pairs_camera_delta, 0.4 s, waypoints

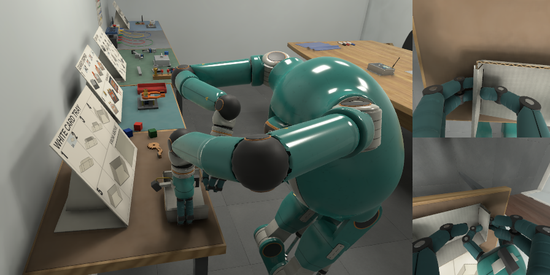R 6 144 901, -23 97 3, 26 9 -96, 40, tips 0 -29 129, 12 28 131, -12 28 131. L -64 221 896, -3 89 46, -19 -45 87, 1, tips 0 6 123, 12 -12 134, -12 -12 134. Base. Camera 629, 2 -88 -47

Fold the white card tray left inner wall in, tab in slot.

R: position x=+2 y=+23 z=-43 rotation rx=-4.9 ry=-3.9 rz=+4.6 thumb thumb_x=+0 thumb_y=+0 thumb_z=+0 index index_x=+0 index_y=+0 index_z=+0 middle middle_x=+0 middle_y=+0 middle_z=+0 | L: position x=+0 y=+2 z=+1 rotation rx=+0.1 ry=+0.0 rz=-0.2 grip=-1 thumb thumb_x=+0 thumb_y=-11 thumb_z=-5 index index_x=+0 index_y=+19 index_z=-13 middle middle_x=+0 middle_y=+16 middle_z=-11
